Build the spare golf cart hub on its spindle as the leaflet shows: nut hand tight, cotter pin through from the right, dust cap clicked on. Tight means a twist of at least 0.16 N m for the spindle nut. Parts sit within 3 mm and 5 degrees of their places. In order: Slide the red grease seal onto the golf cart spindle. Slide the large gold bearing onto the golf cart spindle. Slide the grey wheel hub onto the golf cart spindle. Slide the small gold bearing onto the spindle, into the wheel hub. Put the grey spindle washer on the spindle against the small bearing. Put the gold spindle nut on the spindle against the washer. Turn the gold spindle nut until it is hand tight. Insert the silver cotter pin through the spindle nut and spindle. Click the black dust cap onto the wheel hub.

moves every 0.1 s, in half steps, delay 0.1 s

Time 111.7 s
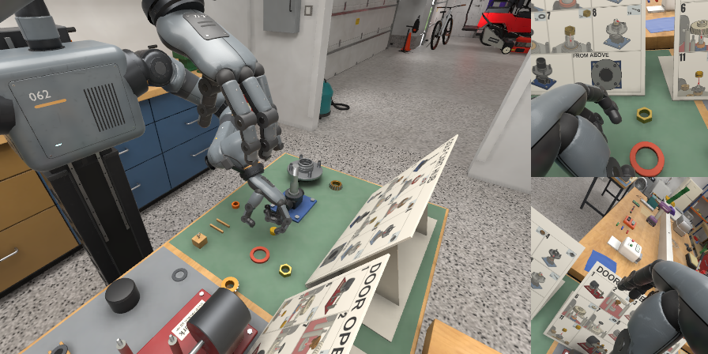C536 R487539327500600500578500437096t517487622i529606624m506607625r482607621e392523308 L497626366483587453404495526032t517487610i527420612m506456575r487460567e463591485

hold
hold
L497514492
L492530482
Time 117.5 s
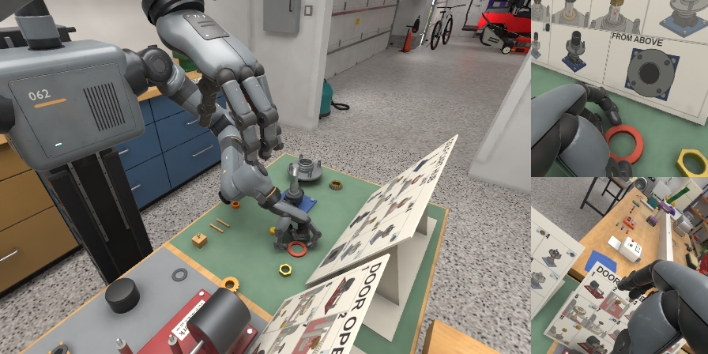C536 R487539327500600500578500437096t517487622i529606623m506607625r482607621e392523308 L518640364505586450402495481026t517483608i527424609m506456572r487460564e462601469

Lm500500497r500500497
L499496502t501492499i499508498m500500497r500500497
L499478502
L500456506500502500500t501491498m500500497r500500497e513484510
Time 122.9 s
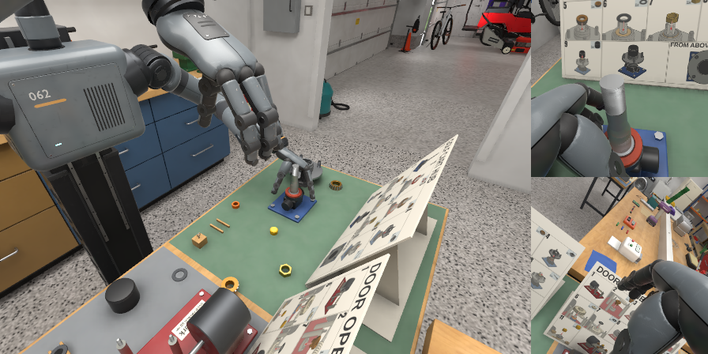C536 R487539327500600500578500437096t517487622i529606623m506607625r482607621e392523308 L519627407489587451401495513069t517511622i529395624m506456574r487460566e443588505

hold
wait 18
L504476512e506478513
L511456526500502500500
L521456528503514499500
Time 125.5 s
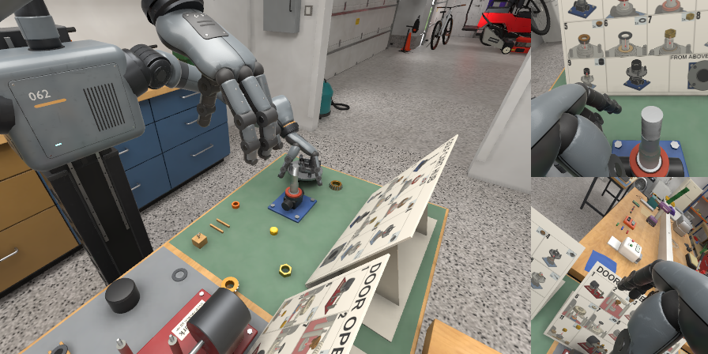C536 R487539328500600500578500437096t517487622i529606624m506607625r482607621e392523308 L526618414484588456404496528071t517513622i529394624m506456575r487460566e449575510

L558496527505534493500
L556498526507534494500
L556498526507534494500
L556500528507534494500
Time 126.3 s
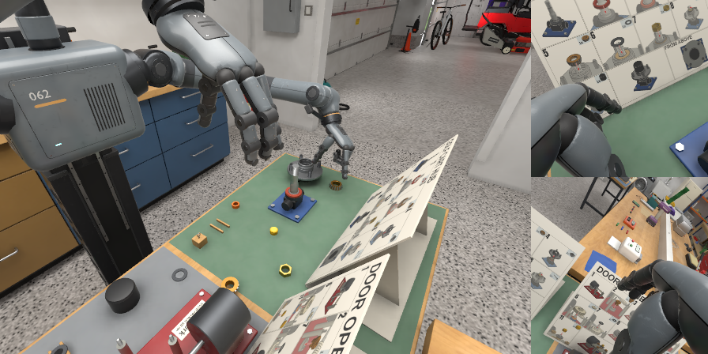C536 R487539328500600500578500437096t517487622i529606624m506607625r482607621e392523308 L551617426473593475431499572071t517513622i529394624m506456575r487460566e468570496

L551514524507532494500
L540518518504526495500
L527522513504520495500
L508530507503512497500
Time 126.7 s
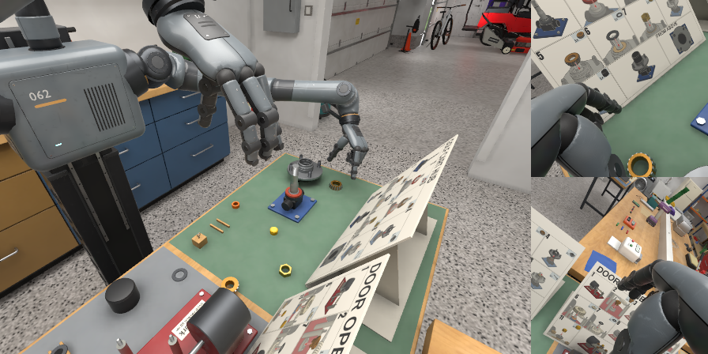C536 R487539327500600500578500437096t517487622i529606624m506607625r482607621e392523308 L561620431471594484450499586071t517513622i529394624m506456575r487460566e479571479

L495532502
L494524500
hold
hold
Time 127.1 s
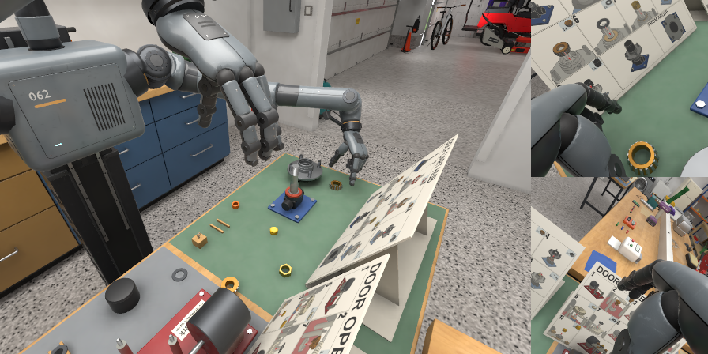C536 R487539327500600500578500437096t517487622i529606623m506607625r482607621e392523308 L562626432471595487454498589071t517513622i529394624m506456575r487460566e480572475

hold
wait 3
Lt500493502i500502501
Lt500487502i499507502
Lt500484499i499511501
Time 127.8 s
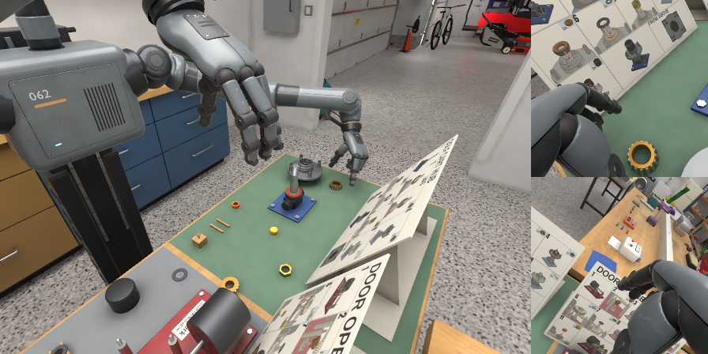C536 R487539328500600500578500437096t517487622i529606623m506607625r482607621e392523308 L562627432471595487454498589067t517510623i529395624m506456575r487460566e480572475

Lt500487496i499512501
Lt500490490i499510497
Lt500495493i499510492
Lt500496493i499511486
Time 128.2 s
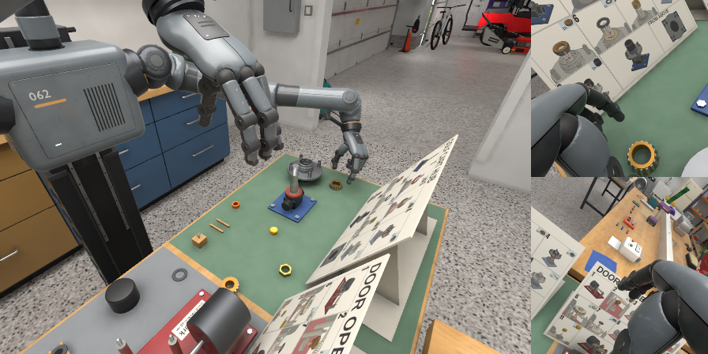C536 R487539327500600500578500437096t517487622i529606624m506607625r482607621e392523308 L562627432471595487454498589042t517492618i527411624m506456575r487460566e480572475

Lt500496493i500504493
Lt500496495i500504493
Lt500495499i500503500m500500499
Lt500499499i500501498m500501500
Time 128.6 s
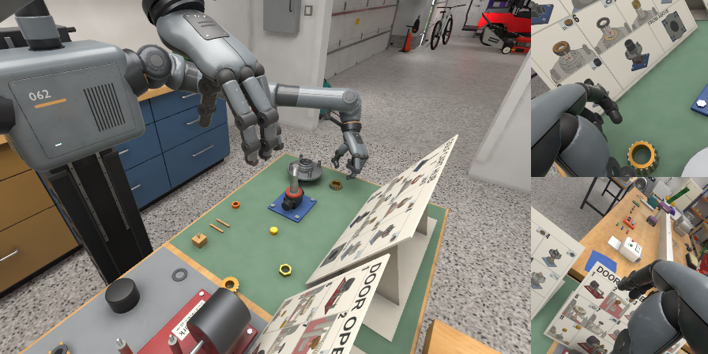C536 R487539327500600500578500437096t517487622i529606623m506607625r482607621e392523308 L562627432471595487454498589033t517487610i527419613m506456575r487460566e480572475

Li500500498m500500501
Li500500498m500500501
L496508500
L494520500
L492528499
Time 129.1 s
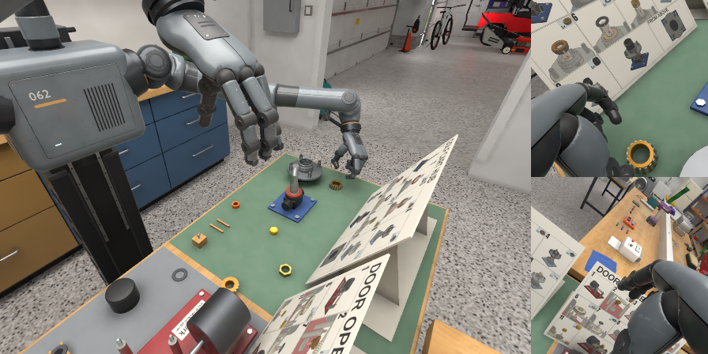C536 R487539327500600500578500437096t517487622i529606624m506607625r482607621e392523308 L561628432471595487454498589031t517487609i527421611m506456575r487460566e480572475

L493528497
L494526498
L494524498
L493524497
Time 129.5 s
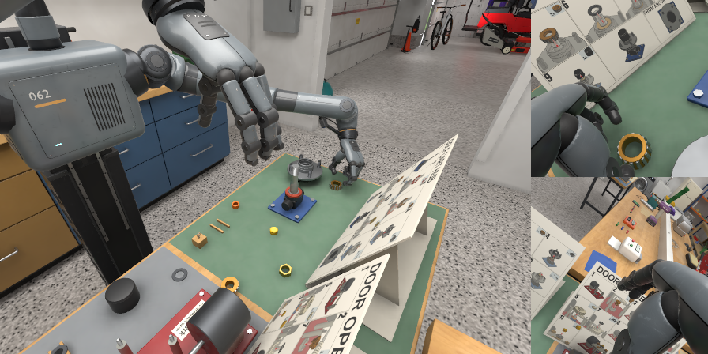C536 R487539327500600500578500437096t517487622i529606624m506607625r482607621e392523308 L560634432471595487454498589031t517487609i527421611m506456575r487460566e479575475

L493524497
L493522497
L493520497
L496512499
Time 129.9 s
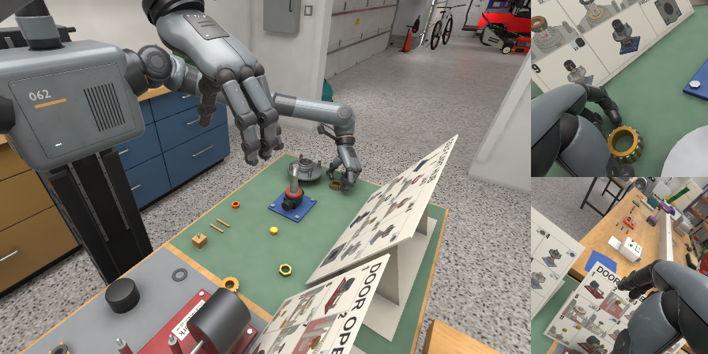C536 R487539327500600500578500437096t517487622i529606623m506607625r482607621e392523308 L558639431471595487454498589031t517487609i527421611m506456575r487460566e478577475

L498504499
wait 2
Lt500498499i500501498
Lt500493499i499507498
Lt500494499i500501500
Lt500498500i500502500m500500499r500500499
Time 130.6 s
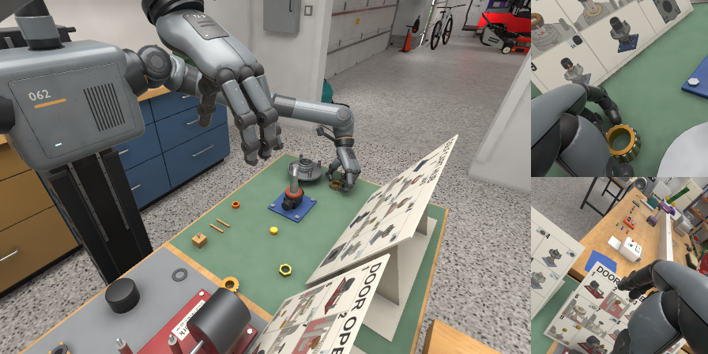C536 R487539327500600500578500437096t517487622i529606623m506607625r482607621e392523308 L558640431471595487454498589026t517483608i527424609m506456575r487460566e478578475

Lt501495498i500505498m500500497r500500497
Lt501493498i500509497
Lm500500497r500500497
Lt501492498m500500497r500500497
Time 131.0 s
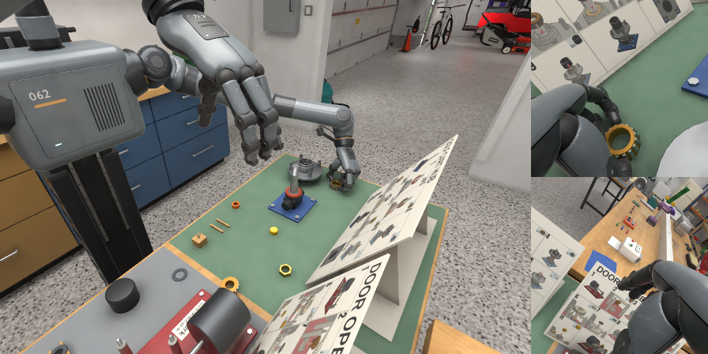C536 R487539327500600500578500437096t517487622i529606623m506607625r482607621e392523308 L558640431471595487454498589024t517481608i527425609m506456572r487460564e478578475

Lm500500497
Lm500500497r500500497
Lm500500497r500500497
hold
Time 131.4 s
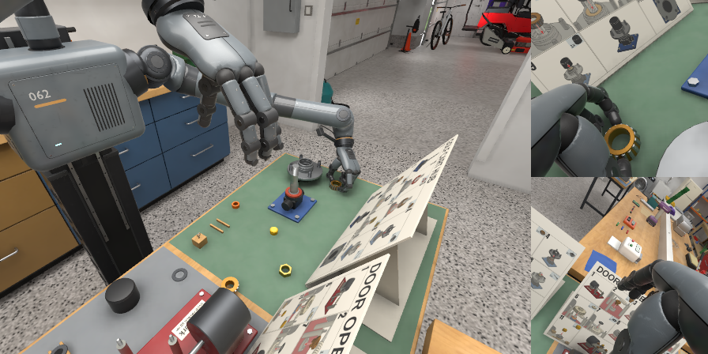C536 R487539327500600500578500437096t517487622i529606623m506607625r482607621e392523308 L558640431471595487454498589024t517481608i527425609m506456569r487460560e478578475

Lm500500497r500499498
hold
L500484500m500500497r500499498
L500464500
L502438501500496500500
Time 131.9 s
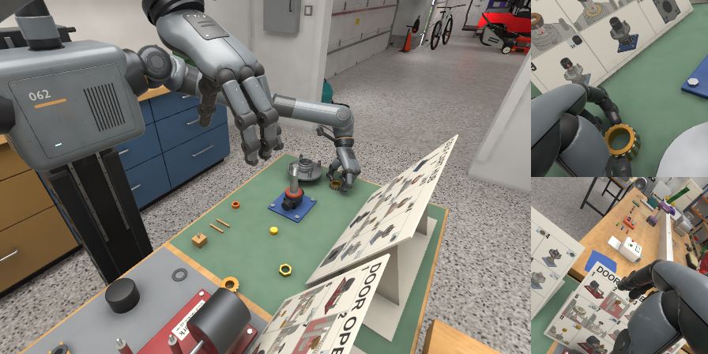C536 R487539327500600500578500437096t517487622i529606623m506607625r482607621e392523308 L558639431471595487454498589024t517481608i527425609m506456565r487459558e478577475

L500420500500492500500i499508497m500499499r500498499
L500406500500490500500e492464544
L498400499500488500500
L498398499500488500500
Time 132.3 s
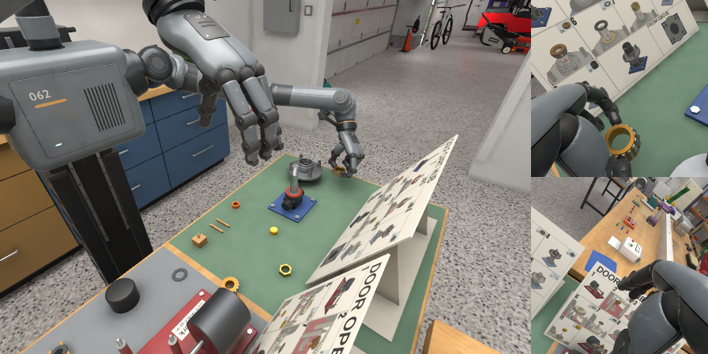C536 R487539327500600500578500437096t517487622i529606624m506607625r482607621e392523308 L558620431473595486449498586024t517481608i527425609m506455563r486457556e476570485

L496402499500488500500
L478412489499488502500
L457424477499486502500
L437452463500486500500
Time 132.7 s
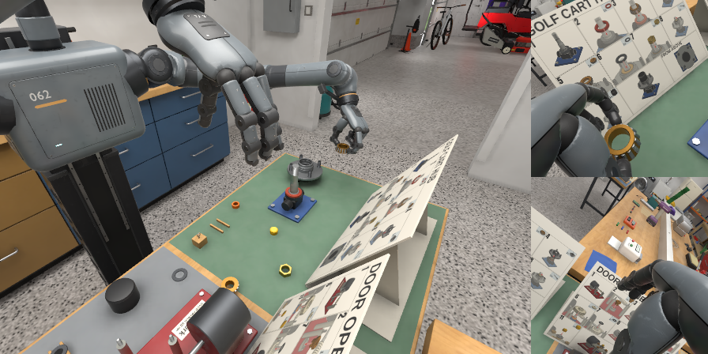C536 R487539327500600500578500437096t517487622i529606624m506607625r482607621e392523308 L557602430474595484442498581024t517481608i527425609m506455563r486457556e474564491

L422476452500486500500
L413492447499488502500
L413498447497490501500e466478538
L415500448497490501500e471480530
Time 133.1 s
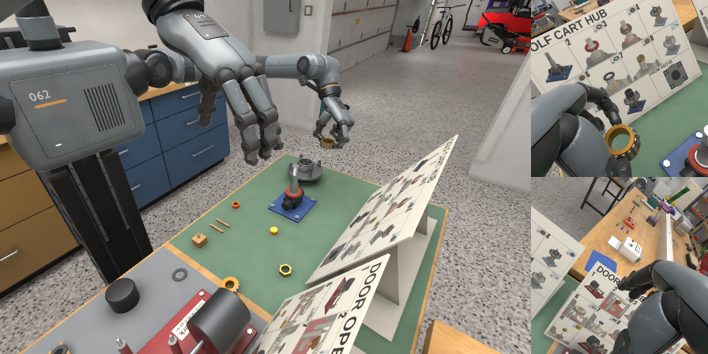C536 R487539328500600500578500437096t517487622i529606623m506607625r482607621e392523308 L541595420476595482433498574024t517481608i527425609m506455563r486457556e466559502

L418500451499490502500
L430504460500490500500
L444512467500492500500
L467522479
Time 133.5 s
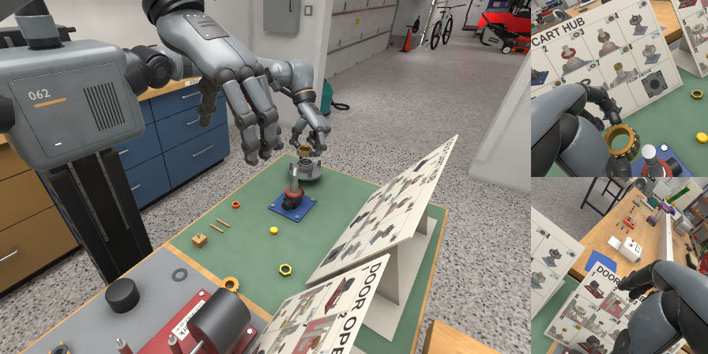C536 R487539327500600500578500437096t517487622i529606623m506607625r482607621e392522308 L523595410478595479428498569024t517481608i527425609m506455563r486457556e461556507

L488530491
L500522500
hold
hold
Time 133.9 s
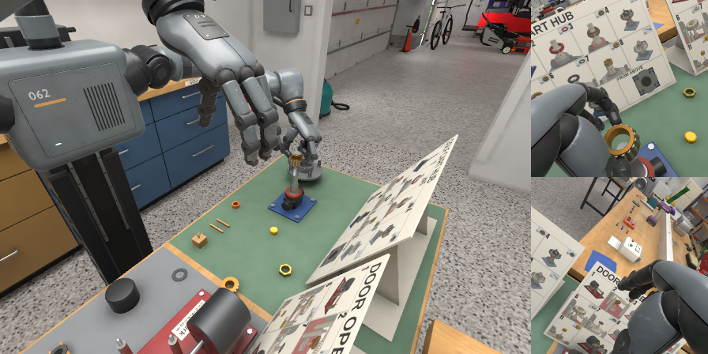C536 R487539327500600500578500437096t517487622i529606624m506607625r482607621e392522308 L519600407478595479426498568024t517481608i527425609m506455563r486457556e460557508

L498498499
hold
L498506499
L498516499
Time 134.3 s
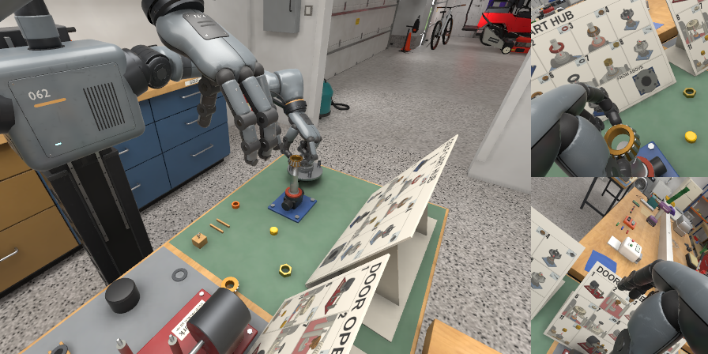C536 R487539327500600500578500437096t517487622i529606624m506607625r482607621e392522308 L519601407478595479426498568024t517481608i527425609m506455563r486457556e460557508

L497526501
L497532501
L499544502
L501554503
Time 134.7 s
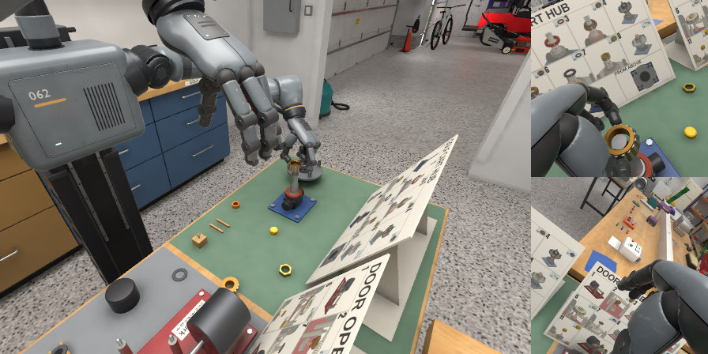C536 R487539327500600500578500437096t517487622i529606623m506607625r482607621e392522308 L519607407478595479427498568024t517481608i527425609m506455563r486457556e459560508

L500560500
L498558499
L498546499
L498532499
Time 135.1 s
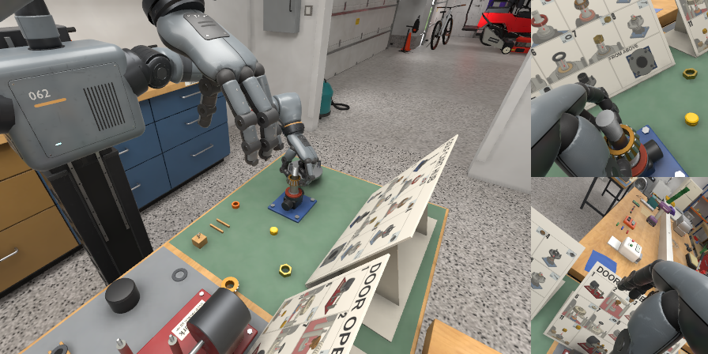C536 R487539327500600500578500437096t517487622i529606624m506607625r482607621e392522308 L519618407477595479427498568024t517481608i527425609m506455563r486457556e459564507

L497524501
L497520501e500504500
L498512499
hold
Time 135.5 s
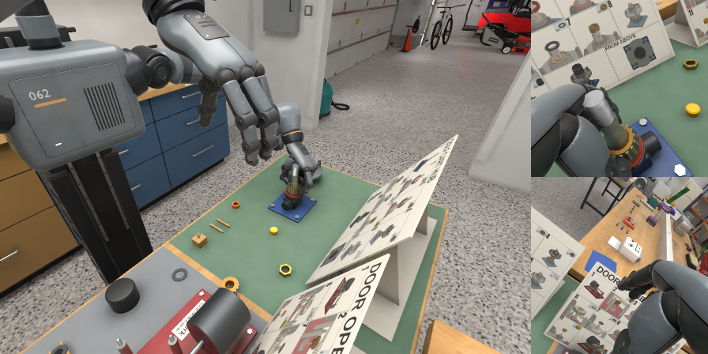C536 R487539327500600500578500437096t517487622i529606623m506607625r482607621e392523308 L519624407478595479427498568024t516480607i527425609m506455563r486457556e459566506

hold
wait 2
Lt502496499i500505498
Lt500499500i500501500
Lt500501500i500499500
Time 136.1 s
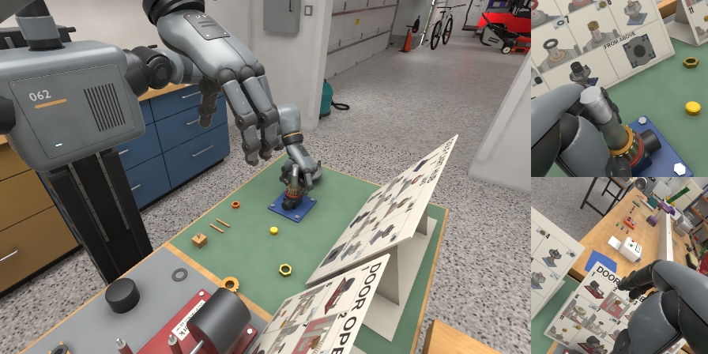C536 R487539327500600500578500437096t517487622i529606623m506607625r482607621e392523308 L519625407477595479427498568024t516480607i527425609m506455563r486457556e459566506

Lt500502500i500498500
L499500502t500503500i500497500
Lt500506502i500495503m500501502r500501502
Lt500510510i500491511m500500506r500501505
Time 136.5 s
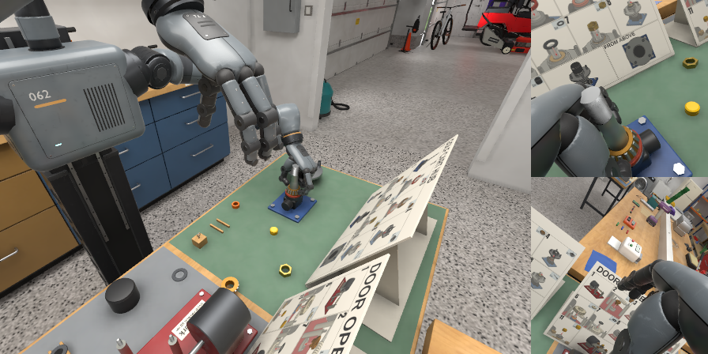C536 R487539327500600500578500437096t517487622i529606623m506607625r482607621e392523308 L518625407478595479427498568027t516482607i527423609m506455563r486457556e459566506

Lt500513515i501486515m500500506
Lt501518513i501487512m500500506r500501505
Lt501518507i501486506m500500505r500501505
Lt501516501i501489501m500501505r500501505
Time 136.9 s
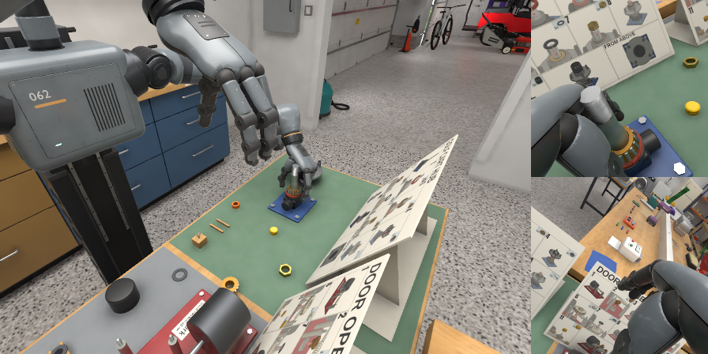C536 R487539327500600500578500437096t517487622i529606623m506607625r482607621e392523308 L519625407478595479427498568052t516499623i528407625m506456570r487458562e459566506

Lr500501504
Lt500505498i500495498
Lt500502499
hold
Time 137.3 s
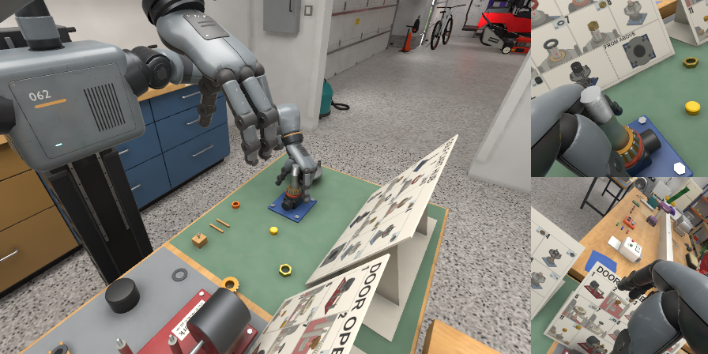C536 R487539327500600500578500437096t517487622i529606623m506607625r482607621e392523308 L519625407478595479427498568068t517512622i529398625m506457574r487459566e459566506

Lt500501500
hold
hold
hold
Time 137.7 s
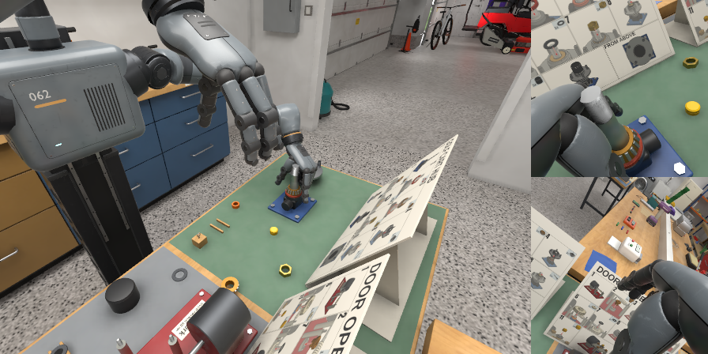C536 R487539327500600500578500437096t517487622i529606623m506607625r482607621e392523308 L519625407478595479427498568069t517513622i529399625m506457574r487460567e459566506

L506474507
L514450520501498498500
L518450543507496494500
L521458566513492490500
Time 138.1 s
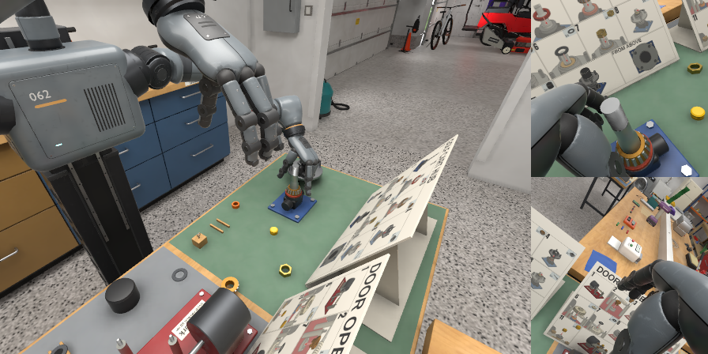C536 R487539327500600500578500437096t517487622i529606623m506607625r482607621e392523308 L521618410479596479426498567068t517513622i529399625m506457574r487460567e459563508

L523462580516490487500
L525464585517490485500
L526466587518490486500
L525468585518490486500
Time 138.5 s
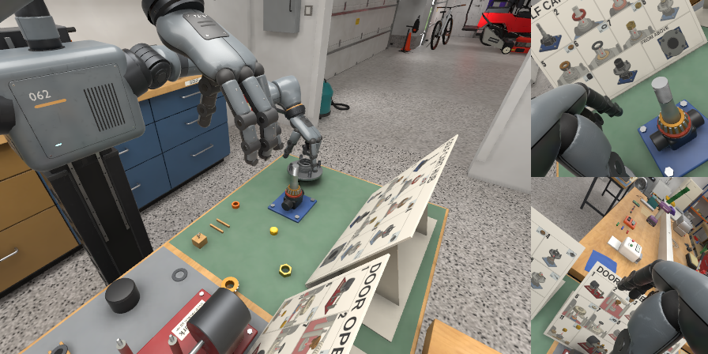C536 R487539328500600500578500437096t517487622i529606623m506607625r482607621e392523308 L526610428491599489421499561068t517513622i529399625m506457574r487460567e452556514

L521476573516490487500
L516490558513492488500
L510512536
L503530514
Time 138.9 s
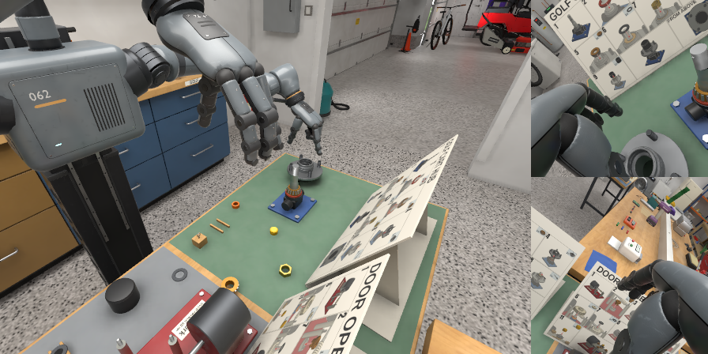C536 R487539328500600500578500437096t517487622i529606623m506607625r482607621e392523308 L531606443500600499417501556068t517513622i529399625m506457574r487460567e444557518

L501524503
hold
L500502500
hold
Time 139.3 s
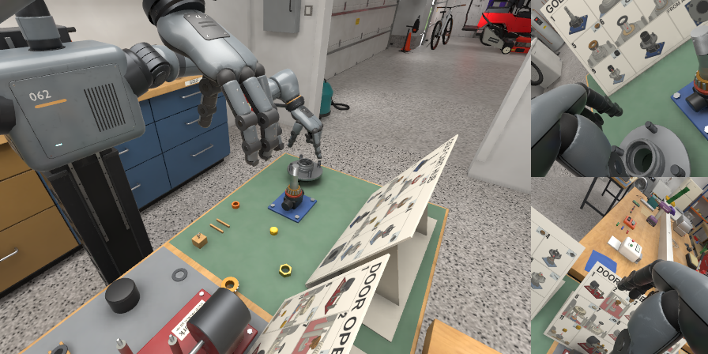C536 R487539327500600500578500437096t517487622i529606624m506607625r482607621e392523308 L531610444500600499417500556068t517513622i529399625m506457574r487460567e444558518

hold
Lm500500505
Lm500495521
Li501495498m500474542
Lm500451543
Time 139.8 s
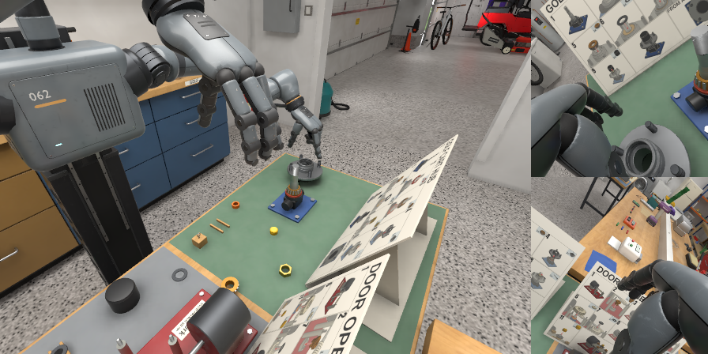C536 R487539327500600500578500437096t517487622i529606623m506607625r482607621e392523308 L531610444500600499417500556068t517513622i529399625m506457581r487460567e444559518

Lm500442529
hold
Lm500480501
Lm500493499
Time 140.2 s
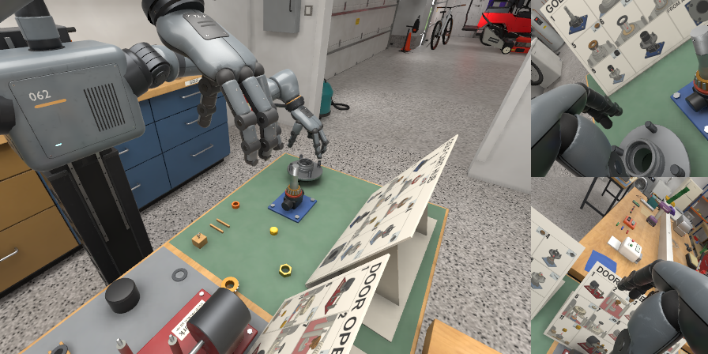C536 R487539327500600500578500437096t517487622i529606623m506607625r482607621e392523308 L531610444500600499417500556096t517513622i529398625m506400625r487460567e444559518

L500502500t500498501i500501500m500502500
L502518501t500492502i499506500m500509500
L504536501t500489502i500503500m500512500e505498498
L504540501t500494501i500501499m500504500
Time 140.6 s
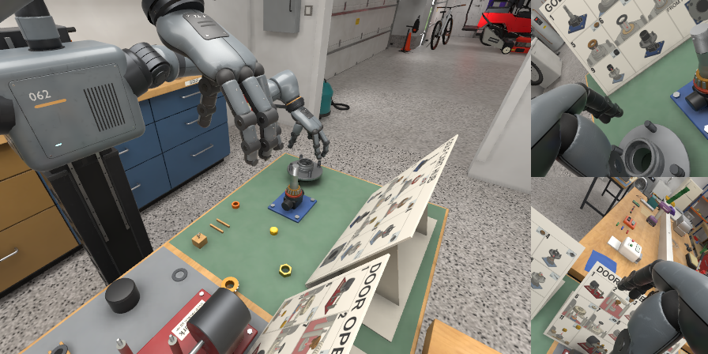C536 R487539327500600500578500437096t517487622i529606623m506607625r482607621e392523308 L531612444500600499417500556095t517511622i528401626m506397625r487460567e444559518

L502538501i500501499m500504500
L502532501i500503500
L502526501i500503500
L500524500
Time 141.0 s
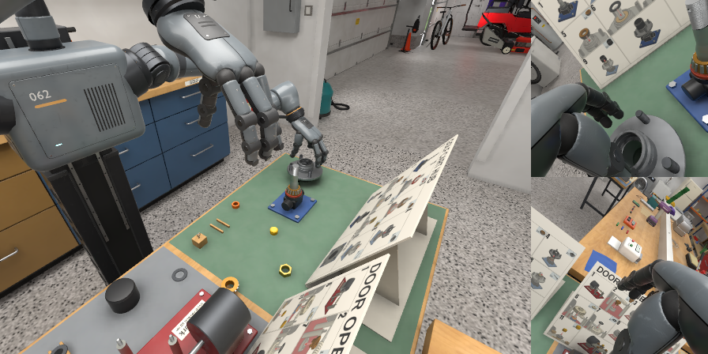C536 R487539327500600500578500437096t517487622i529606623m506607625r482607621e392523308 L532621444500600499417500556083t517504624i528404625m506405625r487460567e445560517

L497522501t500498499
L499514502t500498500i500499500
Lt500494501i500502500m500503500r500500499
Lt500498500i500501500m500500499r500501500
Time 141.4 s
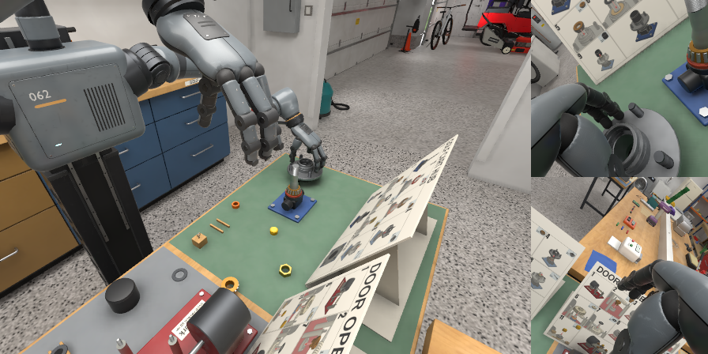C536 R487539327500600500578500437096t517487622i529606623m506607625r482607621e392523308 L532625444500600499417500556080t517502624i528406625m506406625r487460567e445561517

Lt500496500m500502500r500500499
L498500499t500501499i500501500m500502500r500500501
Lt500496500i499506500m500508501
Lt500491500i499511500m500512500
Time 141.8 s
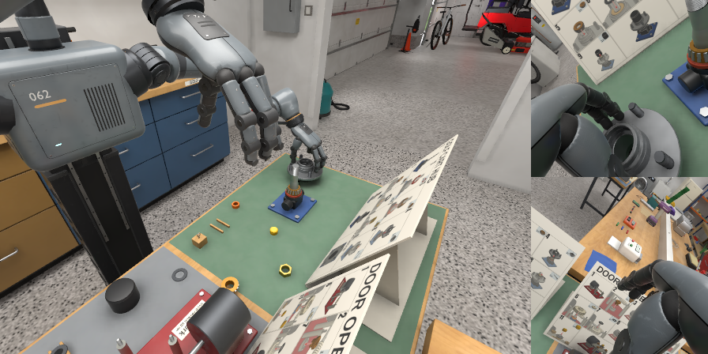C536 R487539327500600500578500437096t517487622i529606623m506607625r482607621e392523308 L532625444500600499417500556075t517499624i528407625m506409625r487460566e445561517

Lt500488500i499511500m500512500
Lt500489500i499510500m500512500
Lt500490500i499511500m500509500
Lt500501500i500501500m500501500
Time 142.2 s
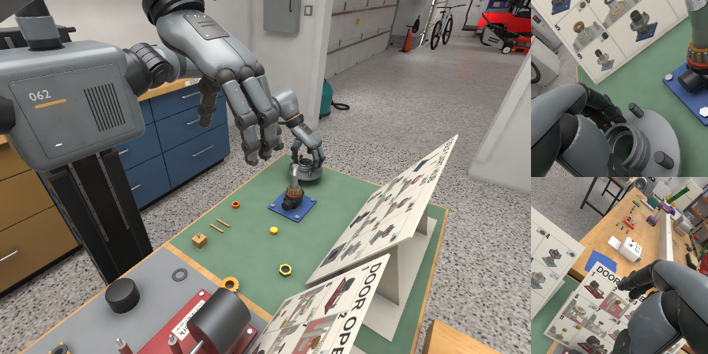C536 R487539327500600500578500437096t517487622i529606624m506607625r482607621e392523308 L532625444500600499417501556053t517489624i527419625m506420625r487460567e445561517

Lt500488499i500504499m500505498r500500498
Lt501475496i499509498m500511496r500500497
Lt502468493i499514497m500515495
Li499514498r500500497
Lt503468492i499517497m500518495r500500497
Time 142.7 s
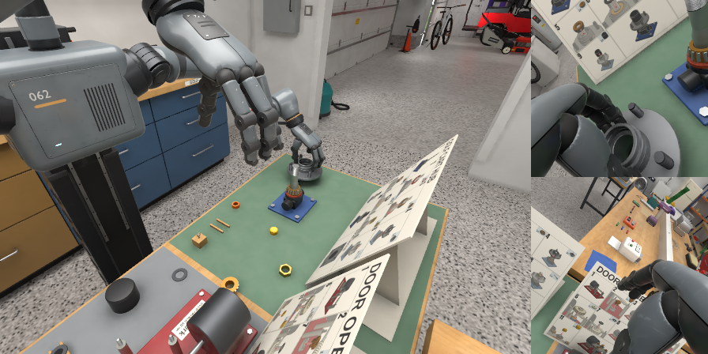C536 R487539327500600500578500437096t517487622i529606623m506607625r482607621e392523308 L532625444500600499417500556050t516487624i527420624m506421624r487460564e445561517

Lt504468493
Lr500500497
Lr500500497
L500496500
L500482500r500499497
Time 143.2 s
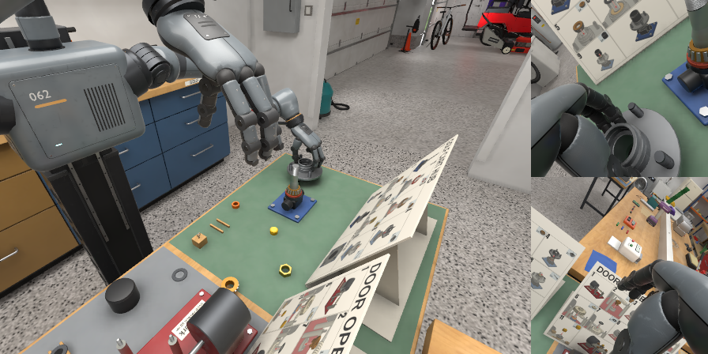C536 R487539327500600500578500437096t517487622i529606624m506607625r482607621e392523308 L532625444500600499417500556050t516487623i527421624m506421624r487460560e445561517

L501462498
L497442490
L492426482
L487414472r500499499
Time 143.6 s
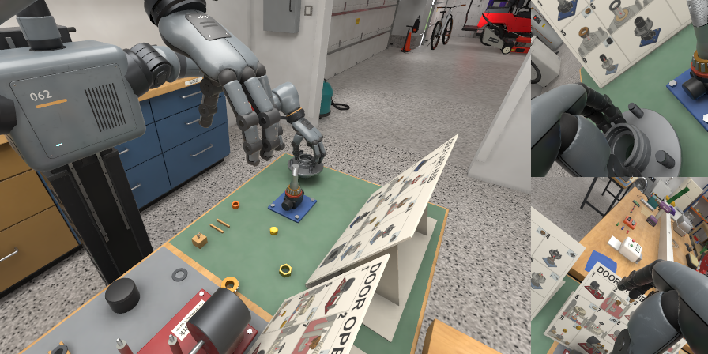C536 R487539328500600500578500437096t517487622i529606623m506607625r482607621e392523308 L532619444500600499417500556049t517487624i527421624m506422624r487459557e445560517

L485408462e514472497
L484408457502502501500
L483408455
L481412445500502500500
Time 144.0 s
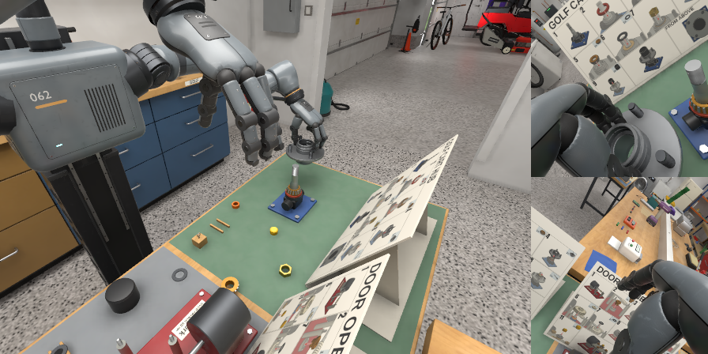C536 R487539327500600500578500437096t517487622i529606623m506607625r482607621e392523309 L529601436500600500417500556049t517487624i527421624m506422624r486458556e447554517

L475422437
L471446426
L469470419500502500500
L473486425e533436470
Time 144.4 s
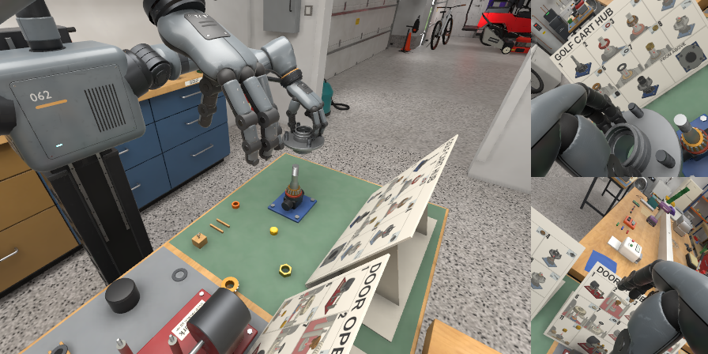C536 R487539328500600500578500437096t517487622i529606623m506607625r482607621e392523309 L524585423500600500418500557049t517487624i527421624m506422624r486458556e454547513

L479492438e526436472
L482496452
L487496467
L493504484
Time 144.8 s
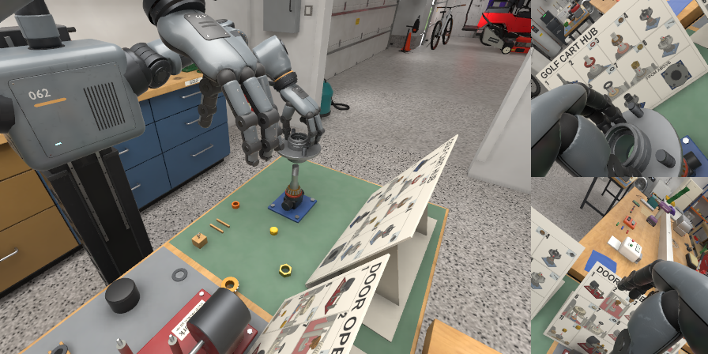C536 R487539327500600500578500437096t517487622i529606624m506607625r482607621e392522308 L520584409500600501418500558049t517487624i527421624m506422624r486458556e461533506

L498514495
L500526500
L499534502
L499542502
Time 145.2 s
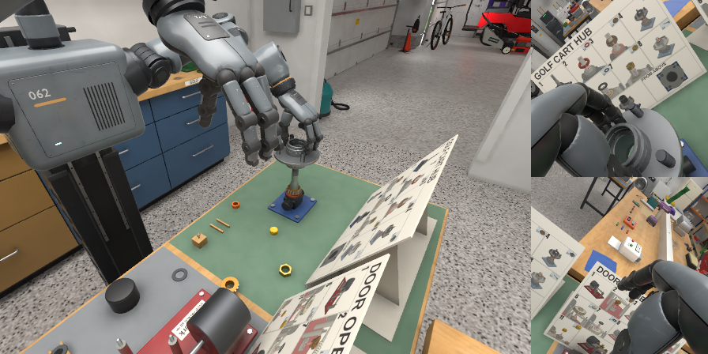C536 R487539327500600500578500437096t517487622i529606624m506607625r482607621e392522308 L519588406500600500418500558049t517487624i527421624m506422624r486458556e462530504

L498546499
L498548499
L500548500e506472479
L500540500
